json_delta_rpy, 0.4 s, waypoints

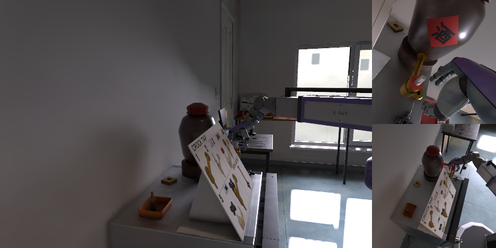R 484 -500 1005, -1 0 -100, 92 -40 -1, 44, tips 15 18 122, 23 77 123, 6 77 123, -9 32 79, -18 32 70. Base. Camera 594 729 1324, 10 -98 -16, -99 -10 -2

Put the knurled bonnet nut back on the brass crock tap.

{"arm": {"position": {"x": 21.6, "y": -17.4, "z": -68.0}, "rotation": {"roll": -0.1, "pitch": -0.5, "yaw": 18.7}, "grip": 0.50, "thumb": {"thumb_x": 0.0, "thumb_y": -1.3, "thumb_z": 0.0}, "index": {"index_x": 0.0, "index_y": 1.2, "index_z": 0.0}, "middle": {"middle_x": 0.0, "middle_y": 1.0, "middle_z": 0.0}, "ring": {"ring_x": 0.0, "ring_y": -0.3, "ring_z": -0.9}, "little": {"little_x": 0.2, "little_y": 0.4, "little_z": 0.7}}}
